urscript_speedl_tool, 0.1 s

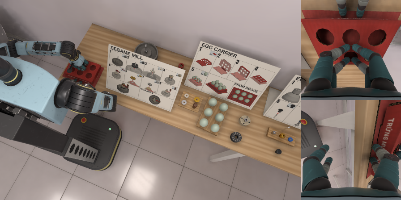R -462 1256 501, 23 80 55, 31 -59 74, 100, tips 18 -58 131, 19 58 131, -19 58 131, -19 -57 131. L -414 1183 626, 3 100 9, -94 0 34, 3, tips 19 10 131, 19 -9 131, -19 -10 131, -19 10 131. Base. Camera 1235, 0 95 33, 100 0 0

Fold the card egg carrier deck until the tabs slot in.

speedl(in_tool([0.000, 0.000, 0.000, 0.00, 0.00, 0.00]), a=5) # right
rq_move(60) # right
set_thumb([0.000, 0.000, 0.000]) # right
set_index([0.000, 0.000, 0.000]) # right
set_middle([0.000, 0.000, 0.000]) # right
set_ring([0.000, 0.000, 0.000]) # right
speedl(in_tool([0.000, 0.000, 0.000, 0.00, 0.00, 0.00]), a=5) # left
rq_move(246) # left
set_thumb([0.000, 0.000, 0.000]) # left
set_index([0.000, 0.000, 0.000]) # left
set_middle([0.000, 0.000, 0.000]) # left
set_ring([0.000, 0.000, 0.000]) # left
set_base([0.000, 0.000, 0.00])
